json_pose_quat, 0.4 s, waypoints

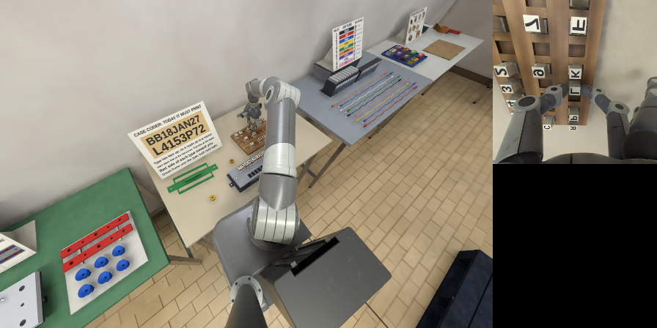R 696 -327 47, 1 0 -100, 99 12 1, 19, tips 0 -22 176, 30 124 157, 0 20 178, -30 125 157. Base. Camera 0 122 872, 46 -26 -85, -50 -87 0
{"arm": {"position": [0.696, -0.327, 0.047], "rotation": [0.002, 0.665, 0.747, 0.002], "gripper": 0.019, "thumb": [0.000, -0.022, 0.176], "index": [0.030, 0.124, 0.157], "middle": [0.000, 0.020, 0.178], "ring": [-0.030, 0.125, 0.157]}, "base": [0.000, 0.000, 0.000]}

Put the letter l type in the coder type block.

{"arm": {"position": [0.696, -0.327, 0.051], "rotation": [0.003, 0.661, 0.750, 0.002], "gripper": 0.000, "thumb": [0.000, -0.013, 0.173], "index": [0.030, 0.112, 0.167], "middle": [0.000, 0.005, 0.173], "ring": [-0.030, 0.112, 0.167]}, "base": [-0.001, 0.000, 0.000]}
